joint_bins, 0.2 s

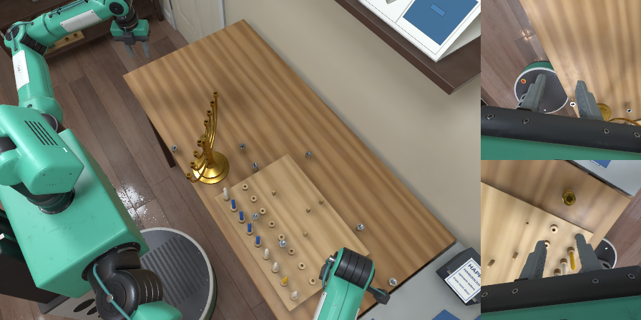R joints 110 82 -107 110 -86 92 -95, 483 -488 174, -1 1 -100, -84 -54 0, 43. L joints 91 80 -68 115 101 -111 90, 445 449 284, 0 0 -100, 80 -60 0, 44. Torso joints 629. Base. Camera 226 -487 1146, 26 40 -88, 81 -58 -3

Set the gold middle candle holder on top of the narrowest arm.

117 135 124 116 120 115 91 101 128 128 128 128 128 128 128 102 128 128 128 128
